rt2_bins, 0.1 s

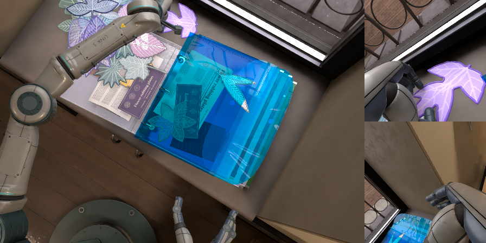R 503 40 1085, 57 73 -38, 77 -63 -7, 93, tips 15 -10 122, 21 103 119, 4 105 123, -13 105 119, -28 101 98. L 668 585 820, 0 0 -100, -68 -73 0, 18, tips 17 -21 105, 17 -74 105, 7 -33 73, -9 -31 78, -17 -31 59. Camera 474 90 1821, 9 18 -98, 89 -45 0

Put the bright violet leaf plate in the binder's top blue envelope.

0 128 128 128 128 128 128 0 128 128 128 128 128 128 128 128 128 128 128 128 128 128 128 127 129 129 128 128 128 246 128 128 128 128 128 128 128 128 128 128 128 128 128 128 128
